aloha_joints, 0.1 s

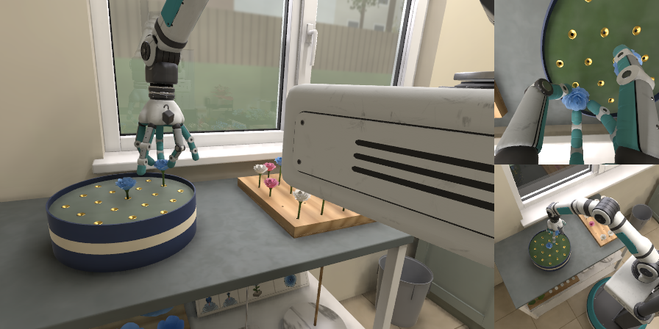R joints -9 51 81 3 48 -15, 679 111 152, -1 4 -100, 93 37 1, 38, tips 0 -26 147, 89 -29 145, 16 22 147, -16 22 147, -89 -29 145. Torso joints 767. Base. Camera 8 370 347, 76 -59 -28, -61 -79 3
[-0.161, 0.889, 1.412, 0.053, 0.838, -0.256, 0.24, 0.000, -0.026, 0.147, 0.089, -0.029, 0.145, 0.016, 0.022, 0.147, -0.016, 0.022, 0.147, -0.089, -0.029, 0.145, 0.767, 0.000, 0.000, 0.000]

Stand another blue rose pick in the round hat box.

[-0.161, 0.893, 1.412, 0.053, 0.835, -0.256, 0.14, 0.001, -0.019, 0.144, 0.089, -0.029, 0.146, 0.012, 0.015, 0.144, -0.013, 0.018, 0.144, -0.089, -0.029, 0.145, 0.767, 0.000, 0.000, 0.000]
